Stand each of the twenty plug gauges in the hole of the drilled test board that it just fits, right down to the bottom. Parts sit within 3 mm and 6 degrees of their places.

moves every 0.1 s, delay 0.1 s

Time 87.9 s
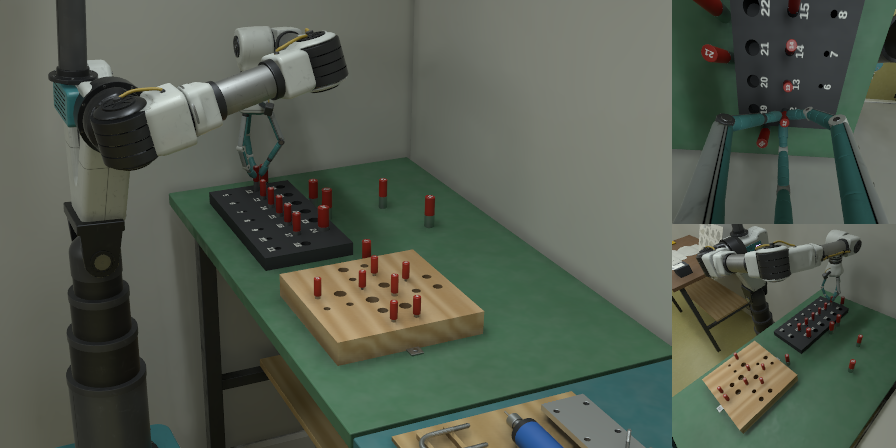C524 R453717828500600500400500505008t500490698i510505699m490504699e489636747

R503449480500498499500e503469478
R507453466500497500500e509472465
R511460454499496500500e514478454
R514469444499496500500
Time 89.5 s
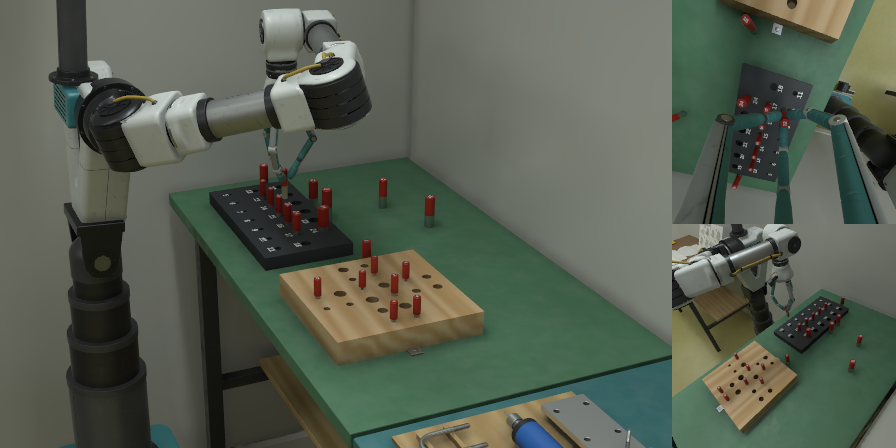C524 R474698752500600500402501480008t500490698i510505699m490504699e495631666

R516499434499493500500
R516499434499493500500m518494493
R516499434499493500500
R516499433499493500500
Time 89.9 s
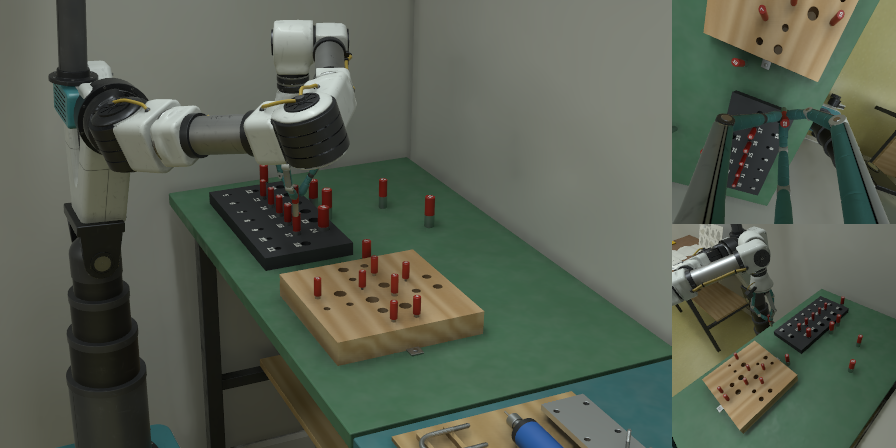C524 R481698727500600500404500471008t500490698i510505699m490505699e485639642

R516499433499493500500
R516498433499494500500
R516499433499494499500
R516501433498495499500
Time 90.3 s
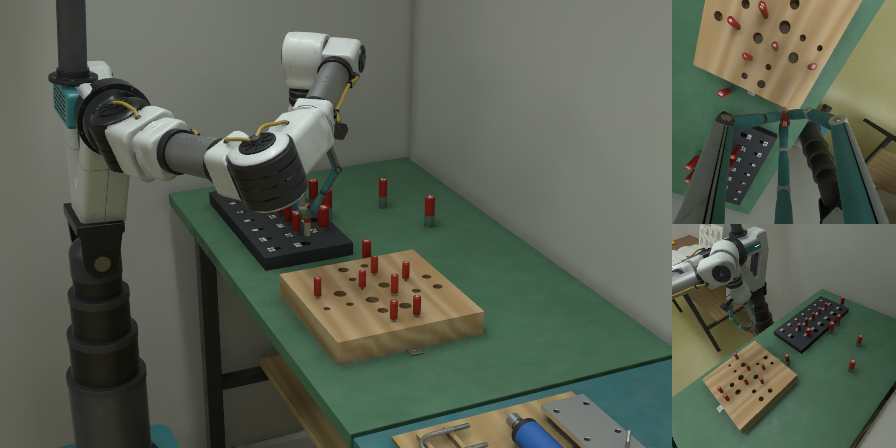C524 R488698704500600501407500464008t500490698i510505699m490505699e468647623

R516505434498495499500
R515514438499495500500
R513524445499495500500
R510533458e459518480
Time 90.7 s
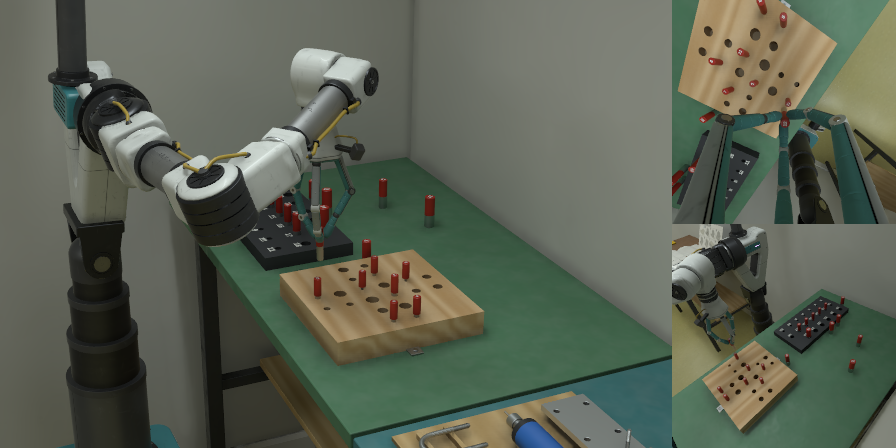C524 R493704684500600500409500459008t500490698i510505699m490505699e451654612

R506537472499497499500
R503532486
R500523494
R499512499
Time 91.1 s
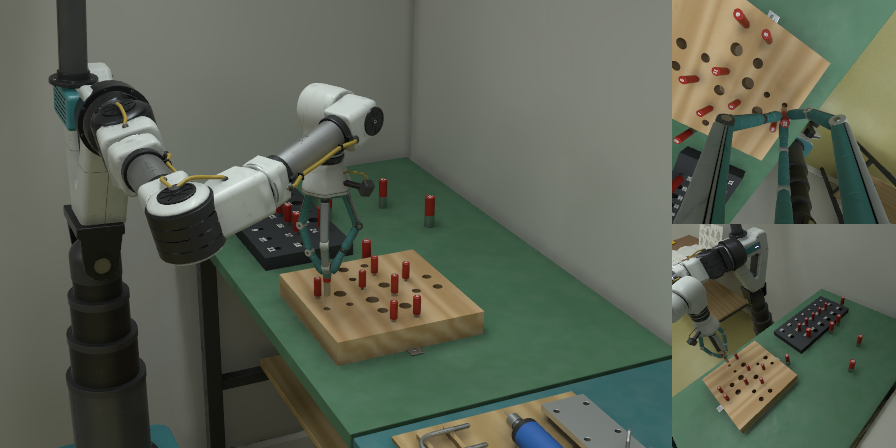C524 R495714678500600500410500457008t500490698i510505699m490505699e443658608

hold
hold
hold
hold
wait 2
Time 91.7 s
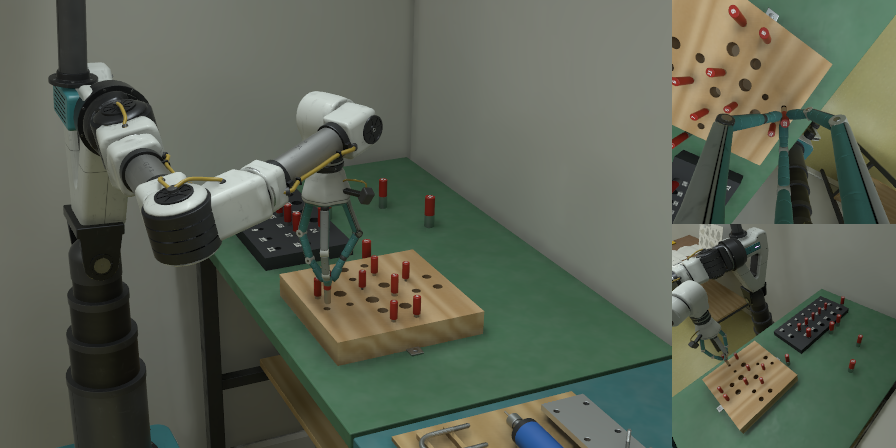C524 R495715678501600499410500457008t500490698i510505699m490505699e443658608

R498498501t500508497i481492492
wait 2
R499501503498500501500
R498503504497500501500
R499506504
R498506502
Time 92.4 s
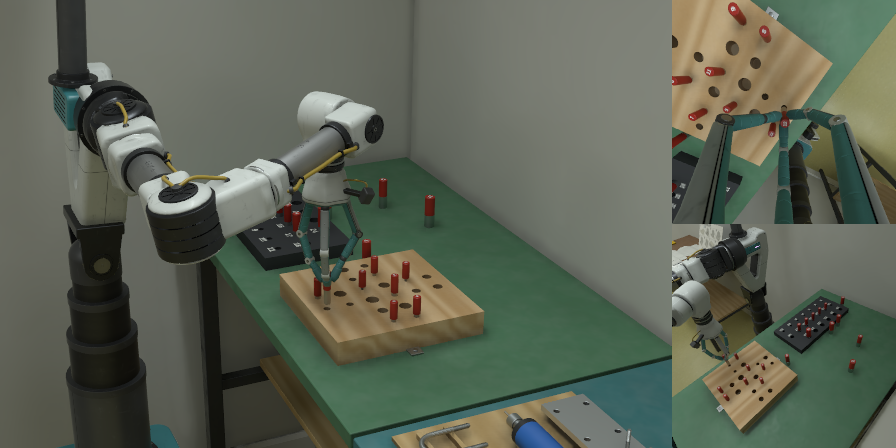C524 R495716679500600497410499457008t500490698i510505699m490505699e445657609

R498506500
R498505500
R499504501
R499503501
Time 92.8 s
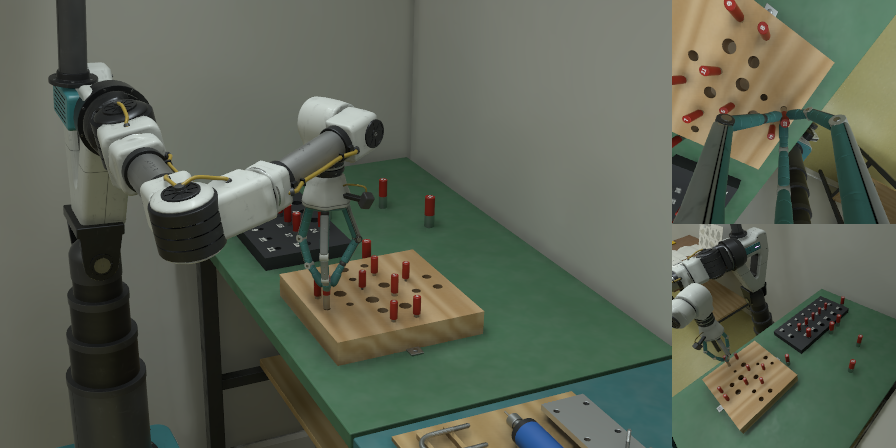C524 R494719679500600497410498457008t500490698i510505699m490505699e445657609

R499502501
hold
hold
hold
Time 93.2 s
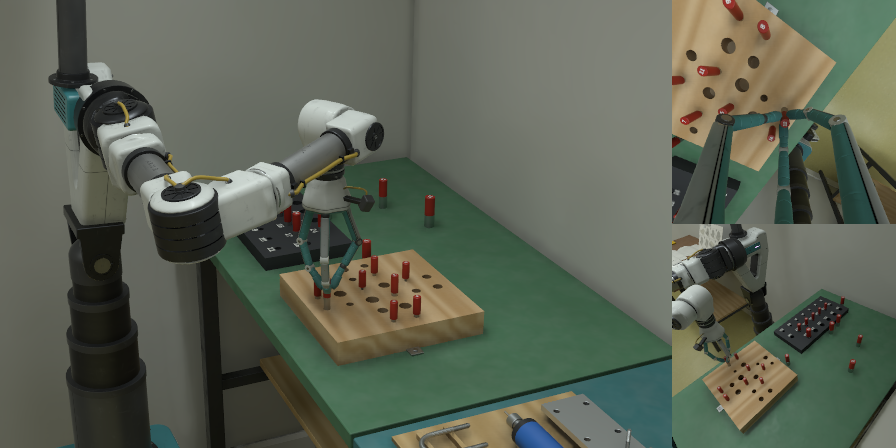C524 R495719679500600497410498457008t500490698i510505699m490505699e445657609

R499502501
R499506501
R498508501
R498509500
R498507500
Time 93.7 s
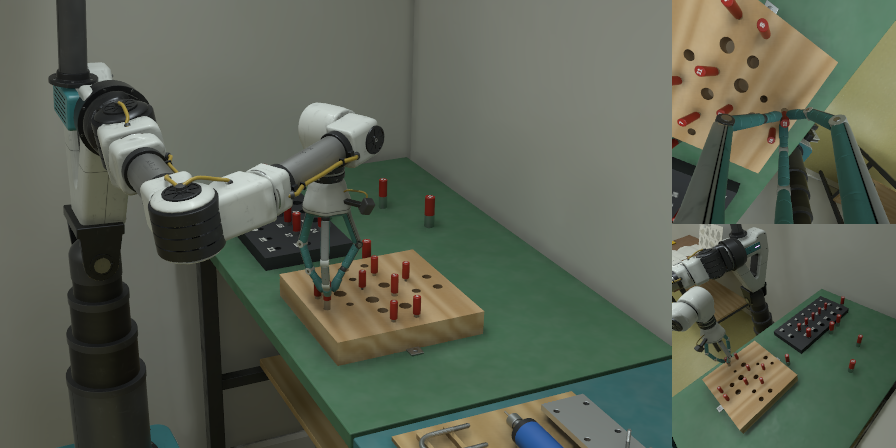C524 R494722679500600497410498457008t500490698i510505699m490505699e444658609

R499506500
hold
Rt501507498i480493492m519493492
hold
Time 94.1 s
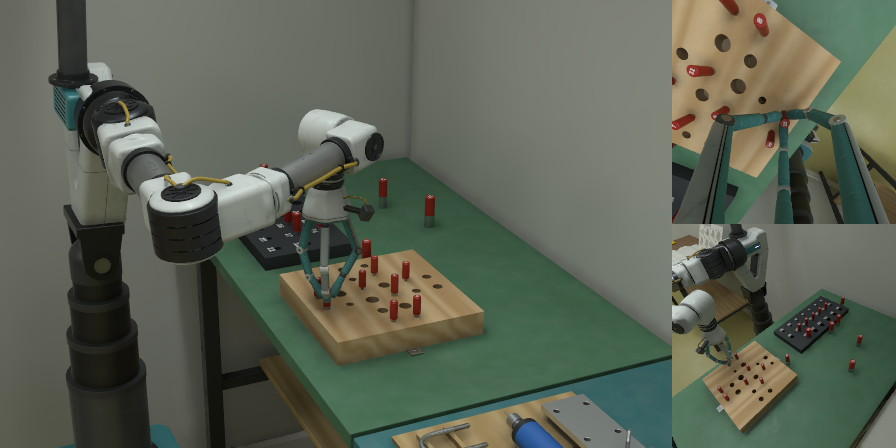C524 R495724679500600497410498457008t500490698i510505699m490505699e444658609

hold
Rt500504499i490496497m510497497
R499498501t500501500i500500501m500500501
Rt500499500i501500500m499501500
Rt500498500i501501500m499501500
Rt500498499i501501499m499501499
R498498501t500497499i502501499m498501499
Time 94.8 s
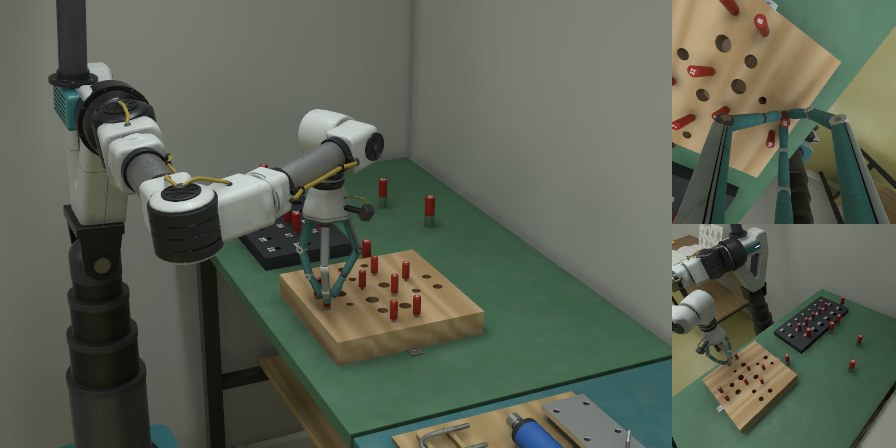C524 R495724679500600497410498457013t500488698i512506700m488506700e444658609

R498492501t500499500
R498485501t500499501i502502500m497502500
R498476502t500498501
R498472505t500497501
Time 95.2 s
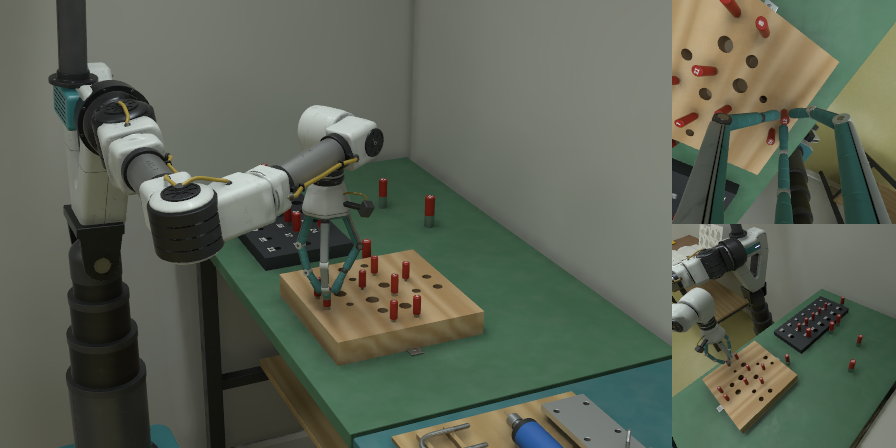C524 R494720679500600497410499457019t500486698i514508699m485508699e444657609

R495471516
R492475529
R487482546
R485489558e544485524
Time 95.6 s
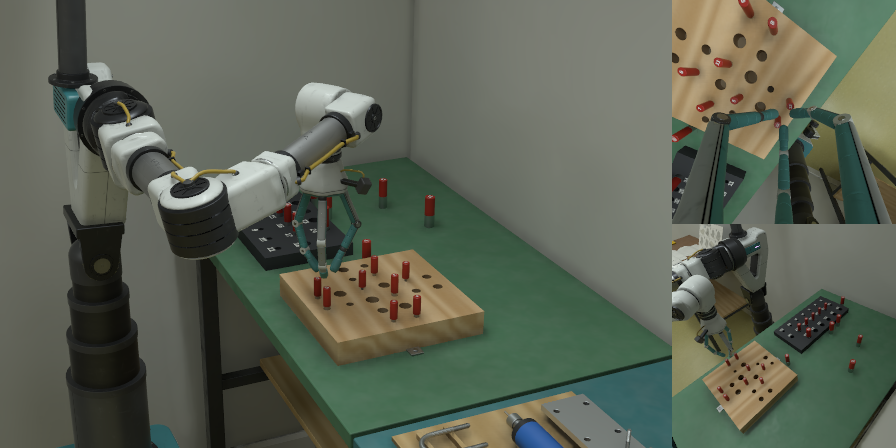C524 R492711689500600497410499457021t500484699i514508699m485508699e452655612

R482494565t500499500
R481497568
R480500568
R481499568
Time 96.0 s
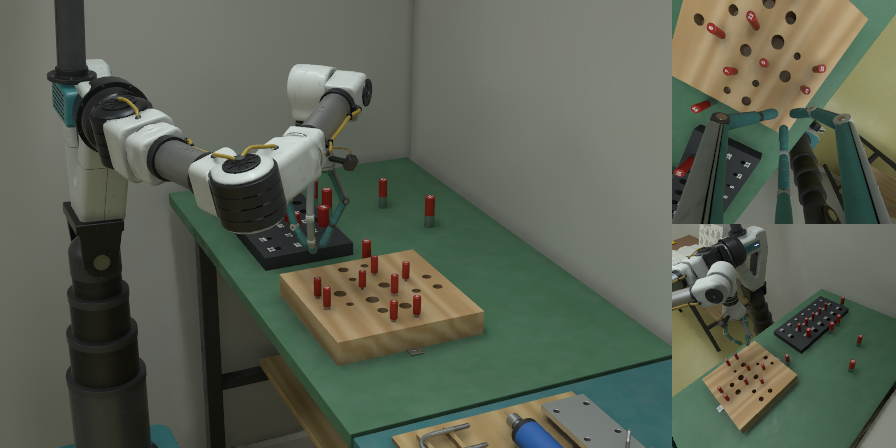C524 R486711711500600496410498457021t500483699i514508699m485508699e471650625

R482499568502500500500
R481499568
R481499568
R481499568
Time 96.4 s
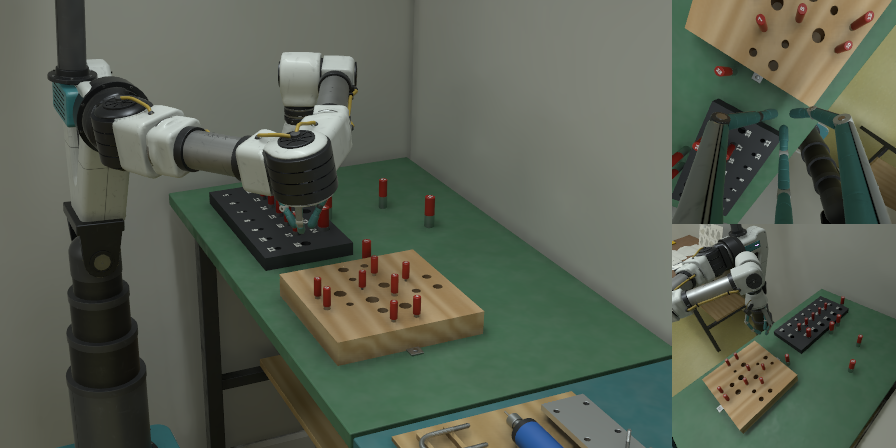C524 R481711731500600497410499457021t500483699i514508699m485508699e488648646

R482499568
R481499568
R481499568502500500500
R481499568
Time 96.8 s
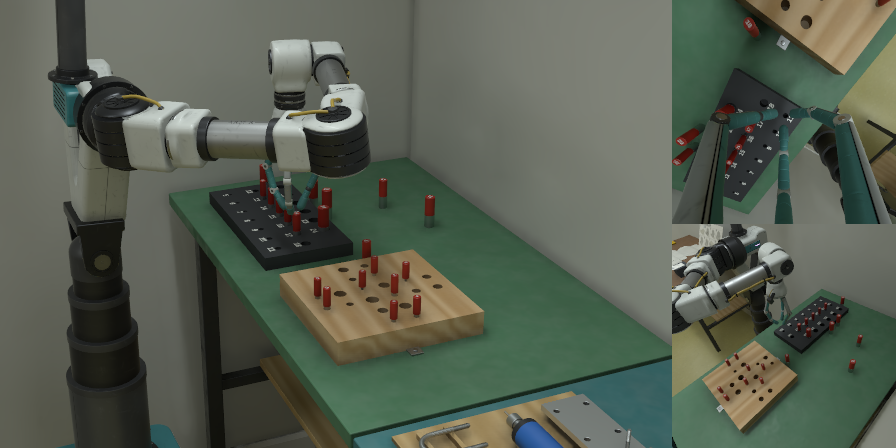C524 R475711753500600498410499457021t500483699i514508699m485508699e500647671

R481499567
R481499567
R481499567
R481499568
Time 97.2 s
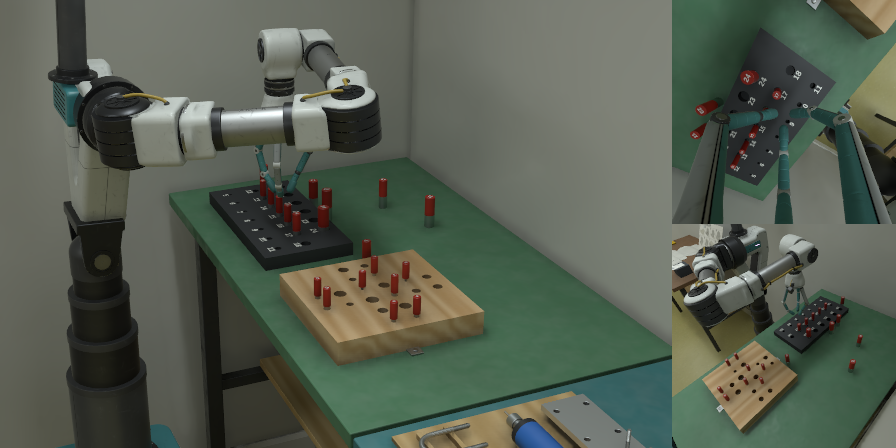C524 R468711778500600498410499457021t500483699i514508699m485508699e503646696

R482500568
R482501568
R482504566502500499500
R482508564
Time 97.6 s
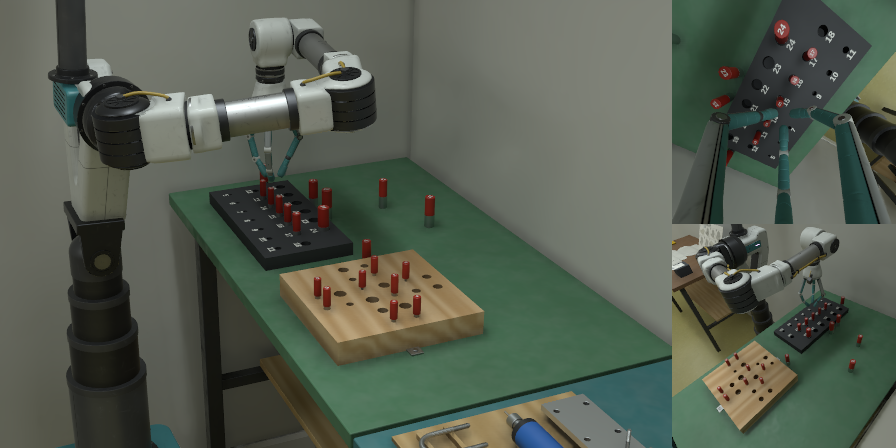C524 R462712801500600499410499457021t500483699i514508699m485508699e501645720

R484512556e480460548
R487515547
R492514531
R495513517
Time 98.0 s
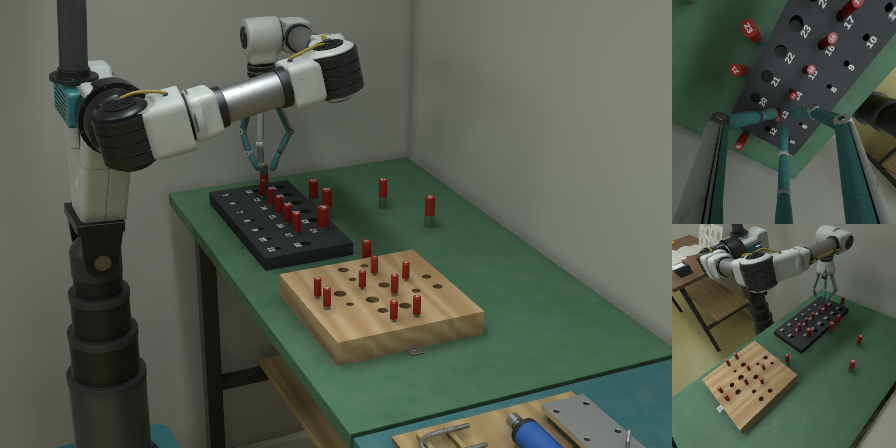C524 R458716815501600499410500457021t500483699i514508699m485508699e495637735

hold
R499504502
hold
hold
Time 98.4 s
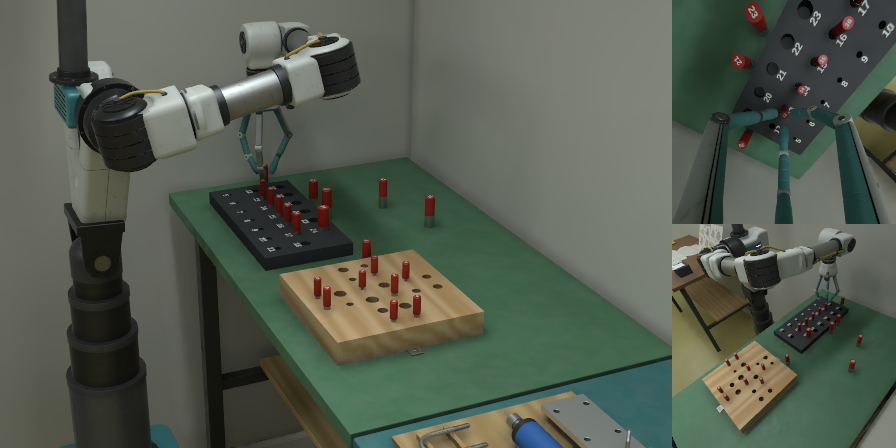C524 R458718817500600500410500457021t500483699i514508699m485508699e494637736

hold
hold
hold
R498499500
R498500500
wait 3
R499503501
R499507501
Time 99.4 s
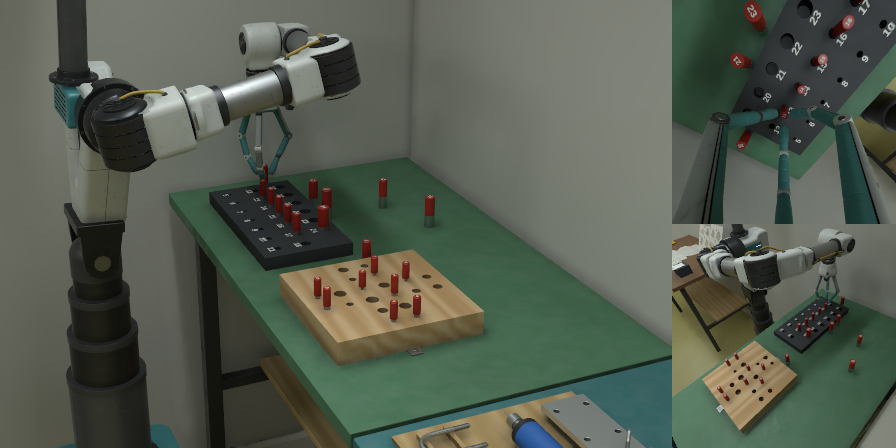C524 R458719816500600500410500457021t500483699i514508699m485508699e494638736

R499515501
R499519501
R499519500
R499514500
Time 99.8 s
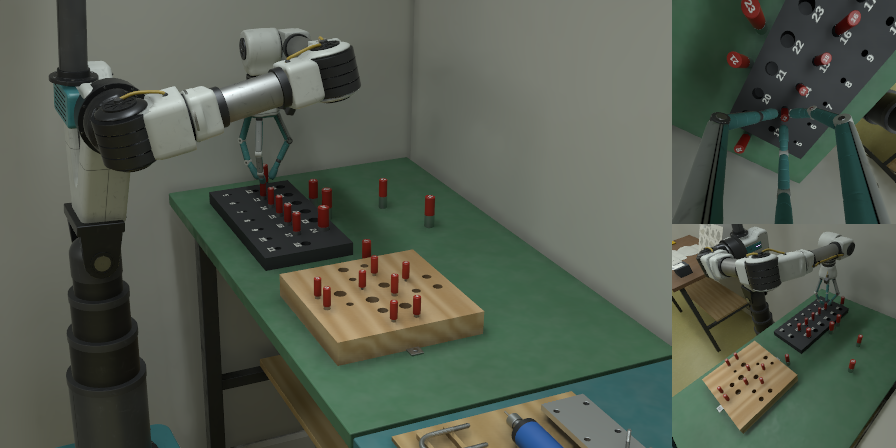C524 R458724817500600500410500457021t500483699i514508699m485508699e495641737

R499508500
hold
hold
hold
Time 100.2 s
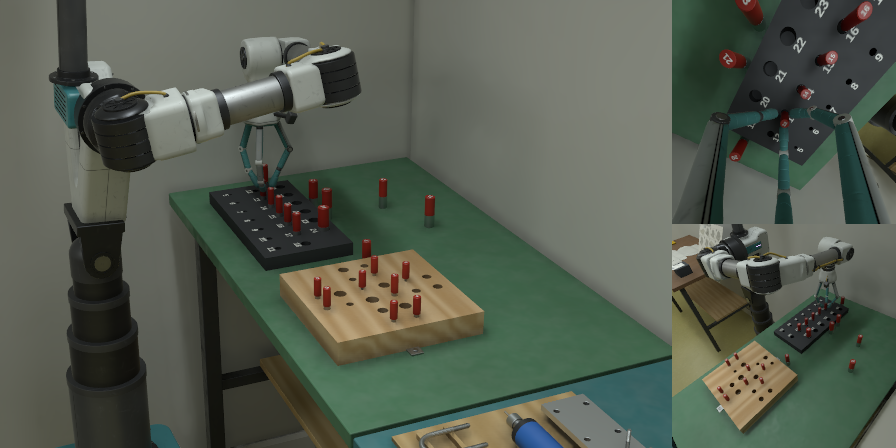C524 R458727817500600500410500457021t500483699i514508699m485508699e495642737

hold
Rt500504500i496498500m504498500
R499500501
Ri496498500
Rt500504500i496498500m504498500
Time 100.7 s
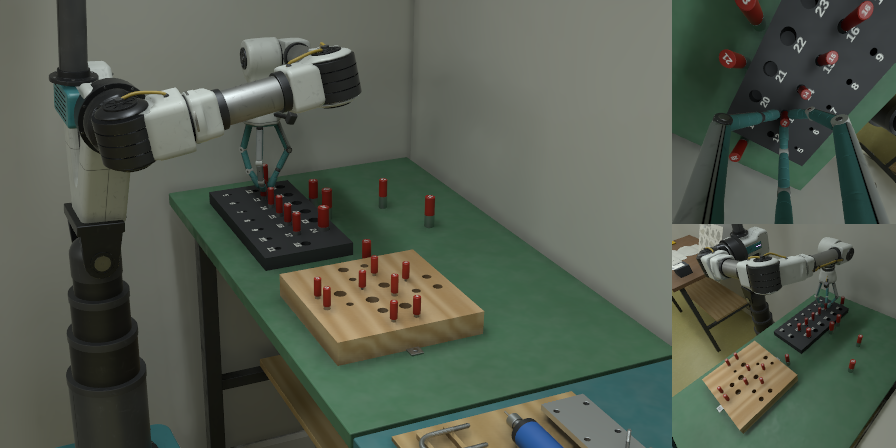C524 R458727817500600500410500457014t500486699i511507699m488506699e495642737

Rm500501500
R498498500t500504500i501500500
R498493500t500503498i494496497m507496497
R499484500t500507497i487492495m514491495
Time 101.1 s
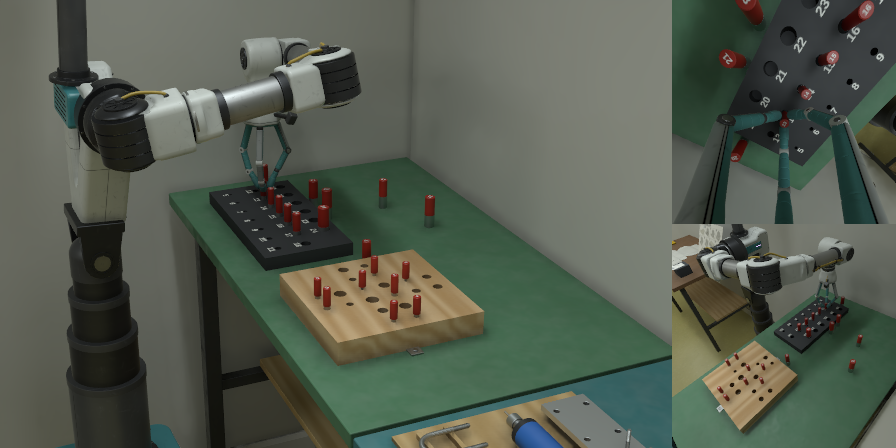C524 R458726817500600500410500457011t500490699i511506699m488507699e495642737

R499469500i486493495
R500456497i487495495m513493495
R503449488i487496495m513494495
R506449476t500507498m514494495
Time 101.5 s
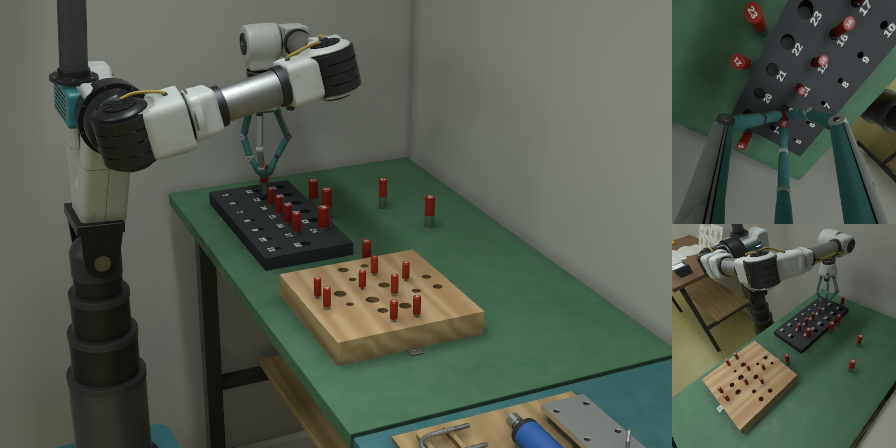C524 R458715815500600500410501457009t500490698i509504699m489505699e495636735

R512457461i486496495
R516466449
R519479440t500508497m515493494
R521489435i485495494
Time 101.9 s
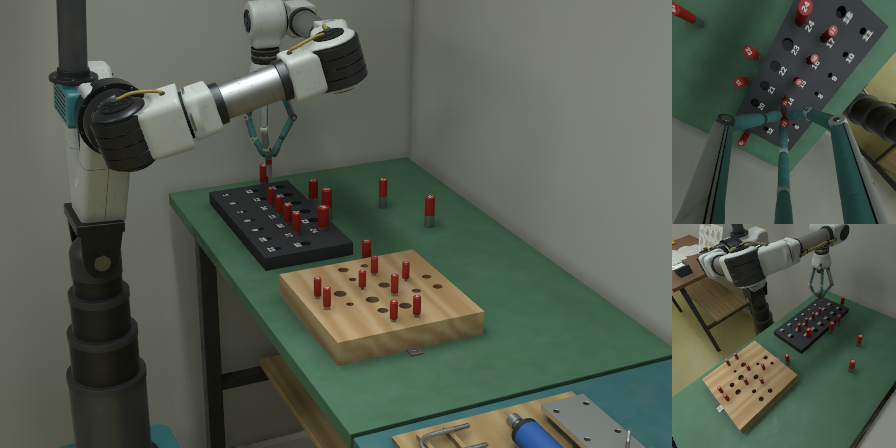C524 R465702798501600501410501457009t500490698i509505699m489505699e498630718

R521496433i484494494m516492494
R521499432t500509497i483494493m518491493e504504427
R521499432
R521499432i482494493
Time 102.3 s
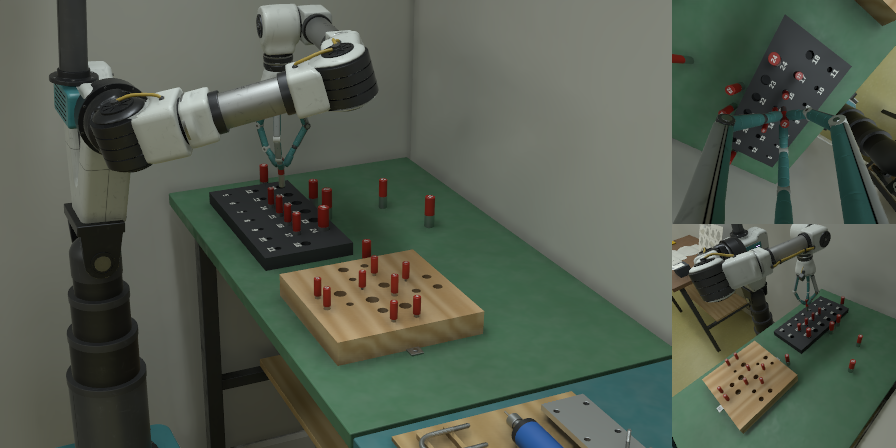C524 R472702778501600501410501457008t500491698i509505699m489505699e501631694

R521499433
R521499433
R521499433
R521499433
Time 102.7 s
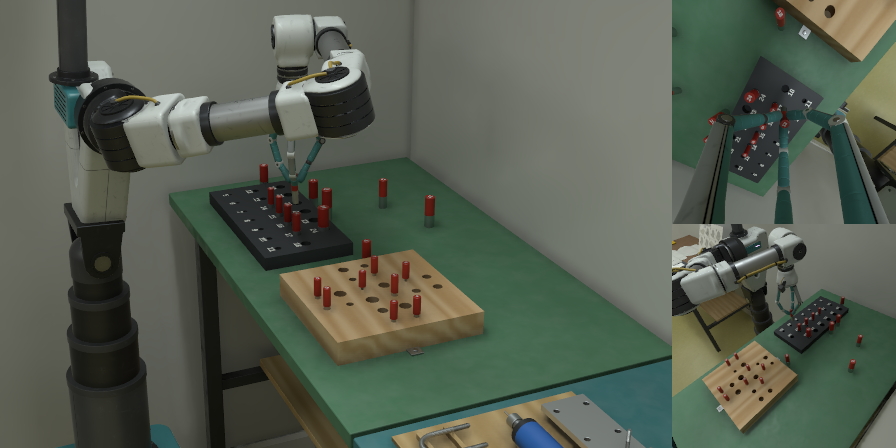C524 R481702752500600501410501457008t500491698i509505699m489505699e497636668

R521499433e469515428
R521499433498500500500e465514431
R521499433i482495493m519492492
R520499433
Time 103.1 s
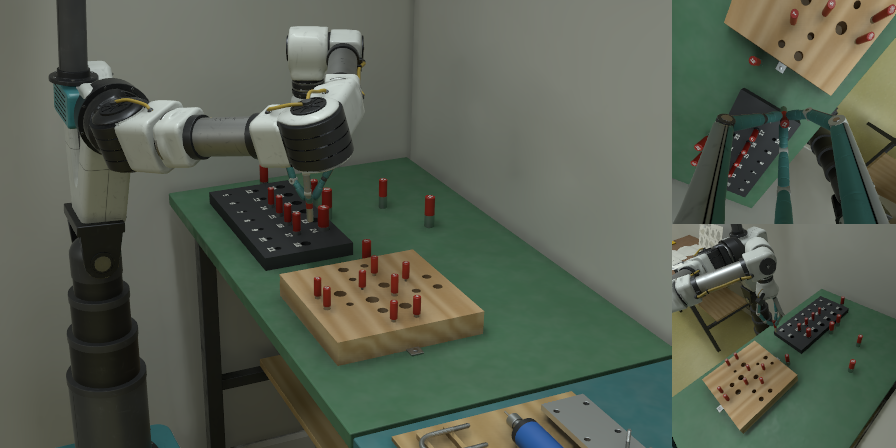C524 R489702730500600500410500457008t500491698i509505699m489506699e487640645

R521500433
R521502433
R521505433
R521507433
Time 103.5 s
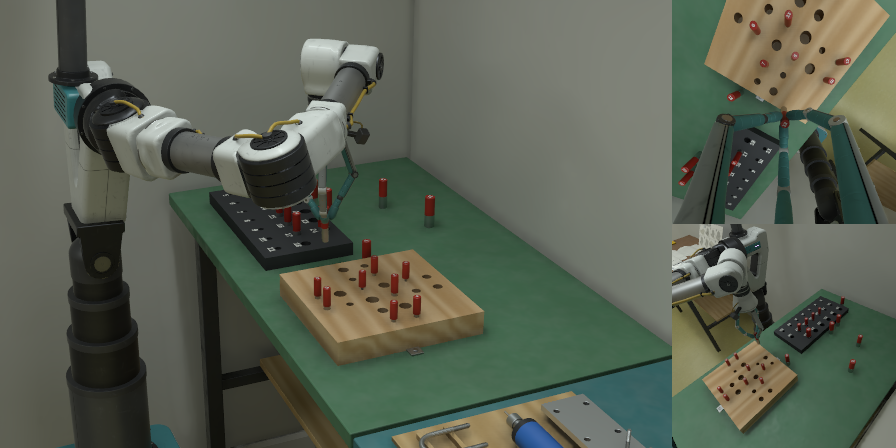C524 R495703710500600500410500457008t500491698i509505699m489506699e472647627

R520511434
R519515438
R516520448
R512523461
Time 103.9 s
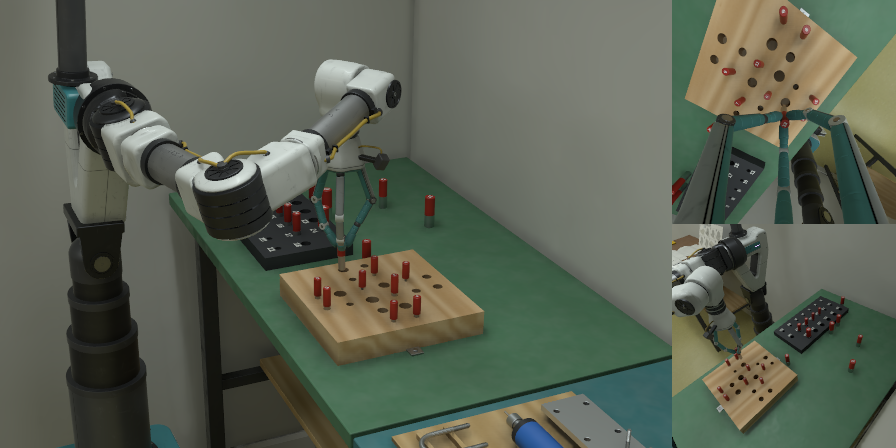C524 R503709687500600500410500457008t500491698i509505699m489506699e457653615

R507522477t500508497i481495492
R502518490
R500511497
hold
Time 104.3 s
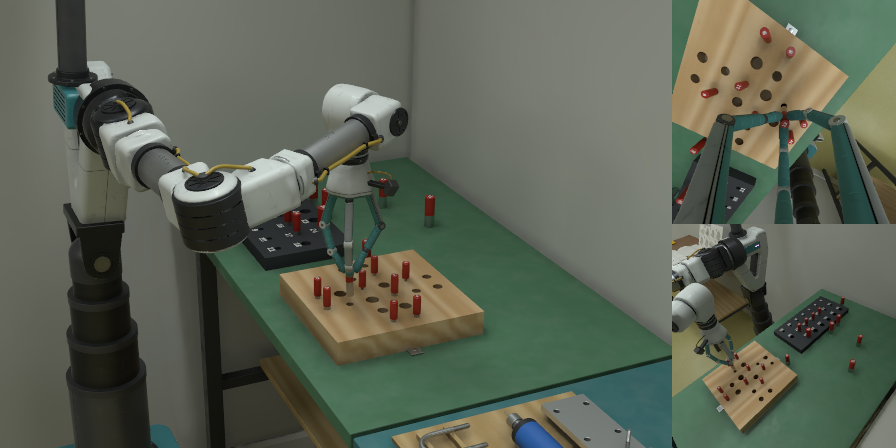C524 R505714683500600499410500457008t500491698i509505699m489506699e453655613

hold
hold
R498498501
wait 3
R499498501
hold
Rt500507498i481496493m519492492
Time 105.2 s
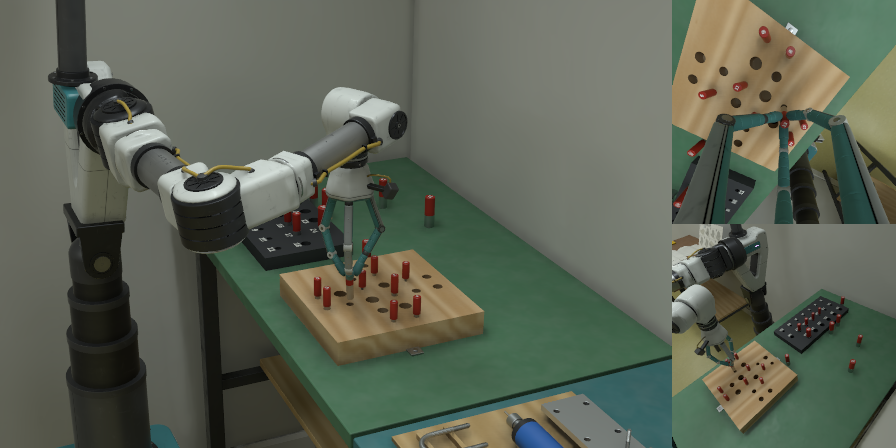C524 R505715683500600499410500457008t500491698i509505699m489506699e453655613

R499498501
hold
hold
R499501501500500502500
R500504501500500503500
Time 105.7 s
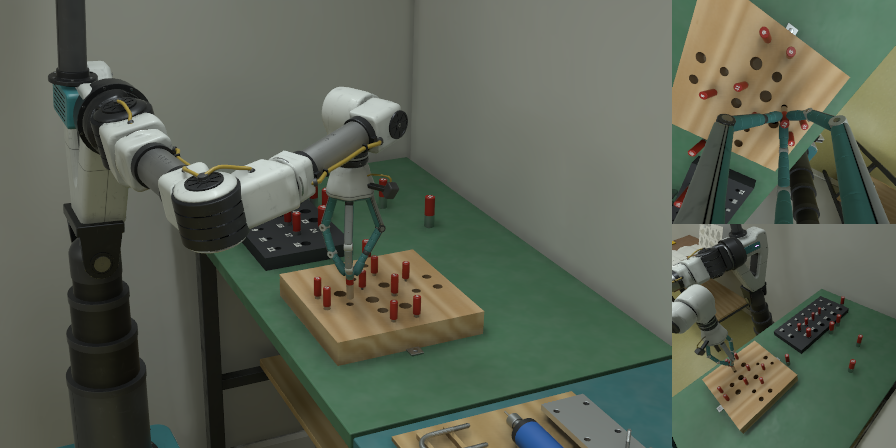C524 R505715683500600499410500457009t500491698i509506699m489506699e453655613

R500506501
R500506501
R499505501i481495493m520493492
R498505501
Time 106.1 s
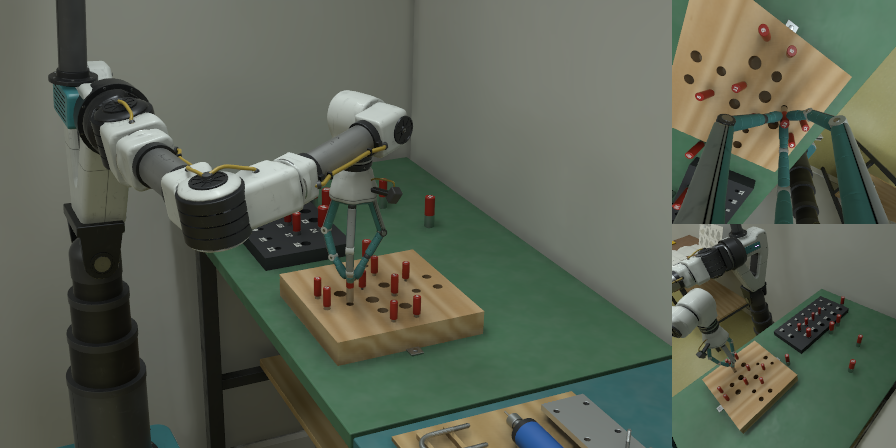C524 R505717683498600499410497457009t500491698i509506699m489506699e454655613

R498505501
R498504500
R499502500
hold
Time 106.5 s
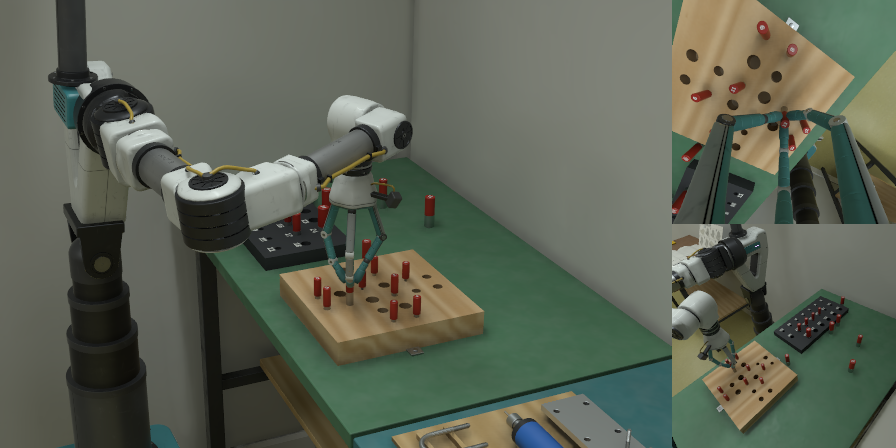C524 R505719683498600499410497457009t500491698i509506699m489506699e453655613

R499499501
Rt499506498
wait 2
R499502501
R498506501
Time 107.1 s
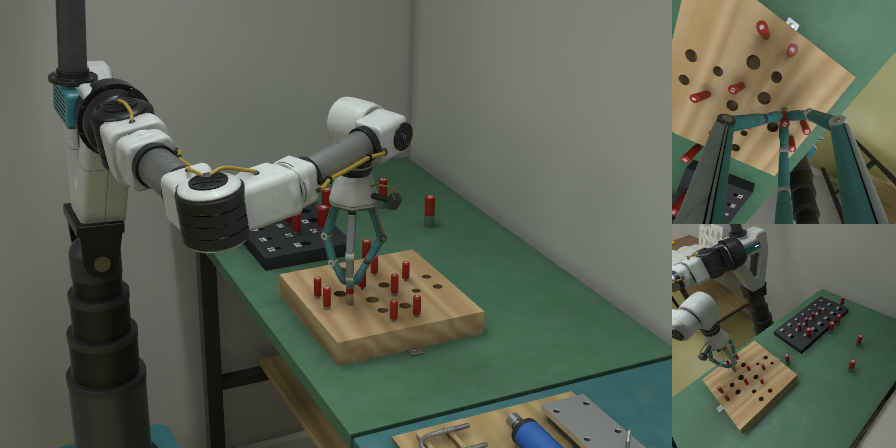C524 R505719683498600499410498457009t500491698i509506699m489506699e453655613

R498509500
R498509500
R499507501
R499505501
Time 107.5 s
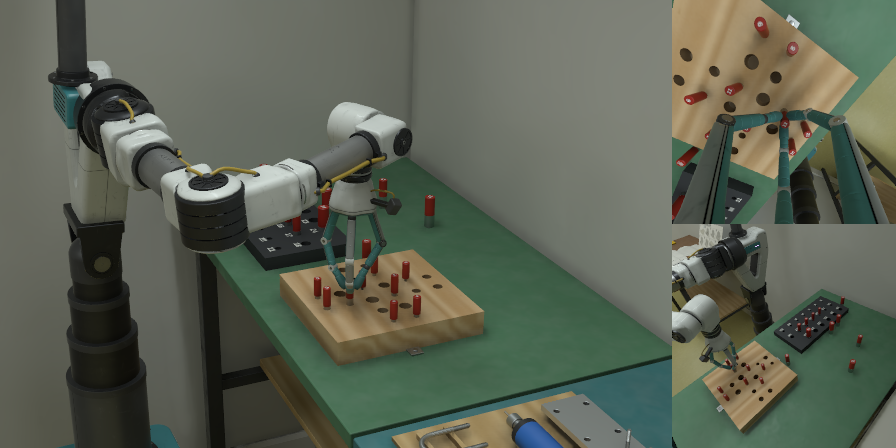C524 R505723683498600499410497457009t500491698i509506699m489506699e453656613

hold
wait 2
Rt500503499i490498497m511496496
Rt500501500i500500501m500500501
Rt500499500i501500500m499500500
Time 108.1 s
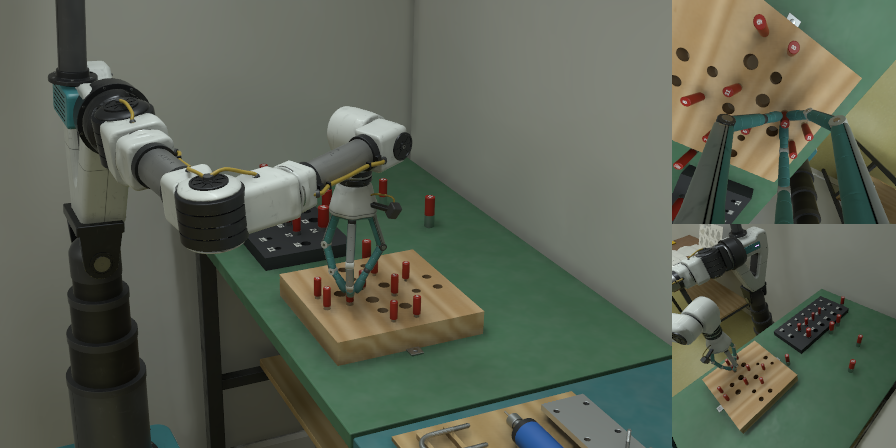C524 R505723683498600499410498457009t500491698i509506699m489506699e453656613

Rt500498500i501501500m499501500
Rt500497500i501501499m499501499
R499497501t500497500i502502500m498502500
R498492501
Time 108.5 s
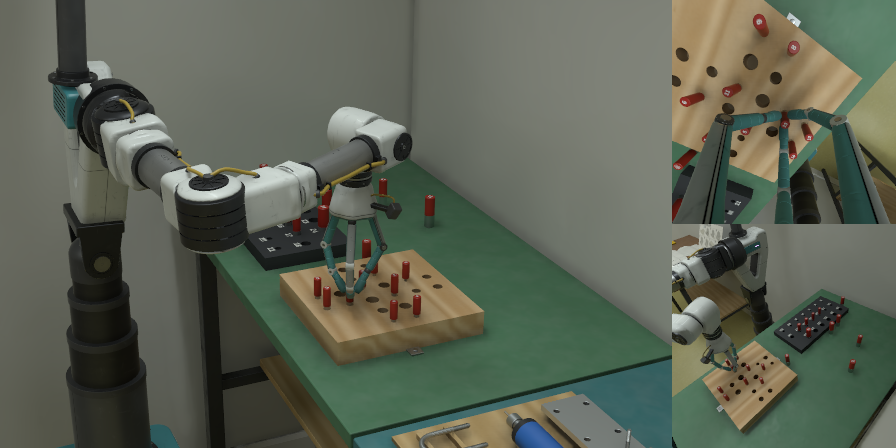C524 R505723683498600499410497457015t500487698i511507699m487508699e453656613

R499485501t500498500i503501500
R498477502t500497501
R498472504
R494471515t500498501
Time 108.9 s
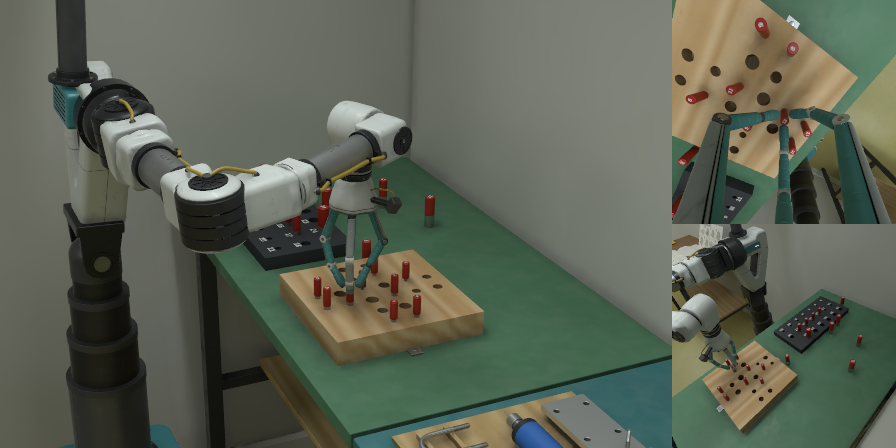C524 R505718683498600499410498457020t500484699i514508699m486508699e454655613

R490474528
R484482545t500499500
R481489556i501500500
R478495563
